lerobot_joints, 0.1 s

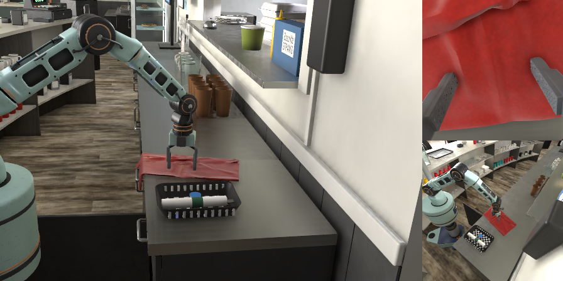R joints 25 52 2 83 -2 46 -55, 615 -257 13, 0 0 -100, 53 -85 0, 79. Torso joints 210. Camera -525 -1164 642, 77 53 -34, 58 -81 4
{"j1.pos": 24.9, "j2.pos": 51.7, "j3.pos": 1.8, "j4.pos": 82.5, "j5.pos": -1.8, "j6.pos": 45.7, "j7.pos": -54.8, "grip.pos": 99, "t1.pos": 210.4}

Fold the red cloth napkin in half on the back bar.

{"j1.pos": 25.1, "j2.pos": 53.4, "j3.pos": 2.3, "j4.pos": 79.7, "j5.pos": -2.4, "j6.pos": 46.9, "j7.pos": -56.4, "grip.pos": 100, "t1.pos": 210.3}
